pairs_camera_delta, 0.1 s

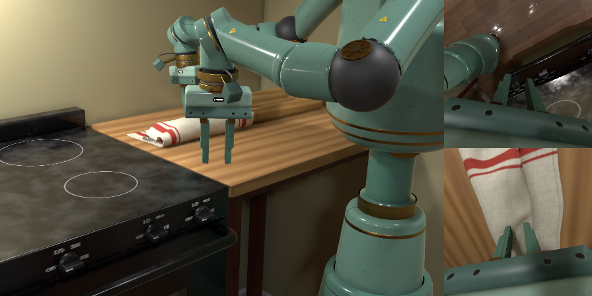R -85 -106 1616, 7 97 21, -67 -11 73, 22. L -9 13 1028, -3 95 31, -100 -1 -5, 28. Base. Camera 472, 2 -95 -31

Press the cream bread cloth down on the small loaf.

R: position x=+2 y=+1 z=-1 rotation rx=+0.9 ry=-0.2 rz=+0.6 grip=-1 | L: position x=+0 y=+0 z=+0 | base forward=+0 left=+0 turn_left=+0.0
